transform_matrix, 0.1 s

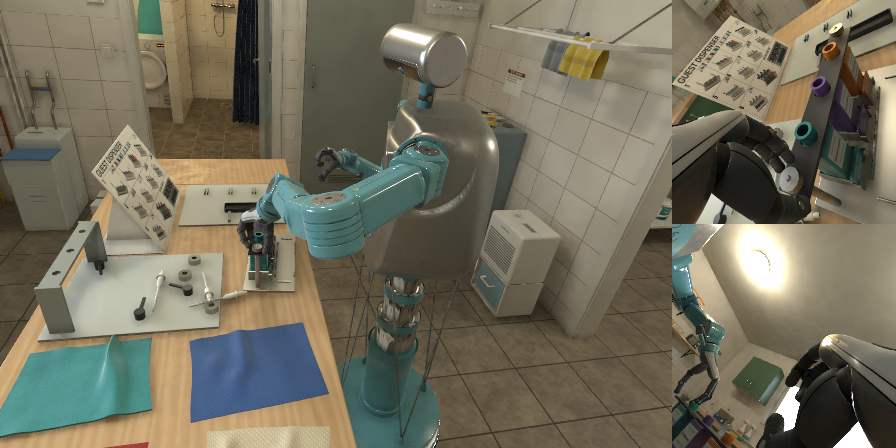R 332 -189 204, 40 84 -37, 16 33 93, 22, tips 17 21 106, 17 72 108, 6 44 74. L 415 203 144, -1 0 -100, -88 48 1, 37, tips 15 -21 124, 24 -73 125, 6 -73 125. Base. Camera 143 1079 740, 7 -87 -49, -99 -13 8
right matrix: -0.900 0.163 0.404 0.332 0.436 0.334 0.836 -0.189 0.001 0.929 -0.371 0.204; gripper: 0.022; thumb: 0.017 0.021 0.106; index: 0.017 0.072 0.108; middle: 0.006 0.044 0.074
left matrix: -0.483 -0.876 -0.009 0.415 -0.876 0.483 -0.001 0.203 0.005 0.007 -1.000 0.144; gripper: 0.037; thumb: 0.015 -0.021 0.124; index: 0.024 -0.073 0.125; middle: 0.006 -0.073 0.125
base: 0.000 0.000 0.000

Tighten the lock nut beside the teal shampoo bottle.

right matrix: -0.900 0.164 0.405 0.332 0.437 0.334 0.835 -0.189 0.002 0.928 -0.372 0.204; index: 0.017 0.073 0.108
left matrix: -0.136 -0.991 0.002 0.417 -0.991 0.136 -0.004 0.203 0.004 -0.002 -1.000 0.144; gripper: 0.038
